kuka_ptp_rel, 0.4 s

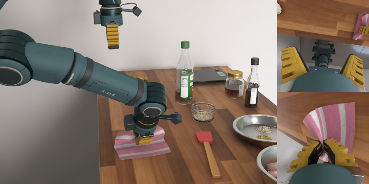R joints 15 57 18 68 1 64 -13, 662 -133 43, -9 59 -80, 12 -79 -60, 4. L joints -18 34 -1 74 -19 79 21, 603 98 261, 0 0 -100, 0 -100 0, 87. Torso joints 105. Camera 556 -1067 529, 10 93 -35, 99 -12 -2

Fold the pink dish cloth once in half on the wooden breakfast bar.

R: PTP_REL {A1 4.16, A2 2.59, A3 2.79, A4 -2.18, A5 3.76, A6 2.39, A7 -3.80}
R: GRIP(35.2)
L: PTP_REL {A1 0.00, A2 -0.10, A3 0.00, A4 0.13, A5 0.00, A6 -0.05, A7 0.01}
